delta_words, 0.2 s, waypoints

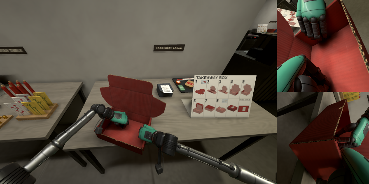R 54 562 289, 18 84 52, -95 0 32, 5, tips 14 37 123, 21 57 124, 4 58 124, -12 59 121, -28 58 109. L -97 570 347, 0 99 14, -100 1 -5, 0, tips 13 -42 124, 20 -48 124, 4 -49 124, -13 -51 122, -27 -53 109. Base. Head -5 35. Camera 1367, 0 63 78, 100 -1 0

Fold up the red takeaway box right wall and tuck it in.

R left 2 ccw 1 close 5t501517494i499492497m501497499r500499500l500499500 L left 3 up 35 near 1 tipaway 0t504482492i499508496m500503498r500500500l500500500 B500500500 E501500
